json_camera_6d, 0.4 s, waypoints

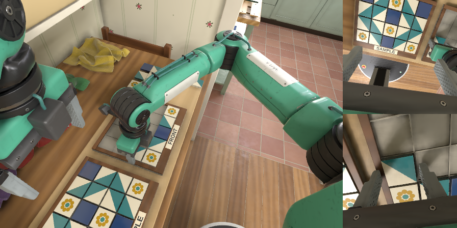R -107 113 605, -8 62 78, 32 -72 61, 57. L -174 56 294, -9 62 78, 25 -74 62, 110. Base. Camera 1435, 9 -62 -78
{"right": {"position": [-0.107, 0.113, 0.605], "rotation": [-0.942, -0.303, 0.142, 0.324, -0.723, 0.610], "gripper": 0.057}, "left": {"position": [-0.174, 0.056, 0.294], "rotation": [-0.965, -0.249, 0.084, 0.246, -0.744, 0.622], "gripper": 0.110}, "base": [0.000, 0.000, 0.000]}

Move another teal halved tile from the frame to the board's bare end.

{"right": {"position": [-0.108, 0.115, 0.608], "rotation": [-0.942, -0.302, 0.143, 0.324, -0.722, 0.611], "gripper": 0.042}, "left": {"position": [-0.174, 0.056, 0.294], "rotation": [-0.965, -0.249, 0.083, 0.246, -0.744, 0.621], "gripper": 0.110}, "base": [0.000, 0.000, 0.000]}
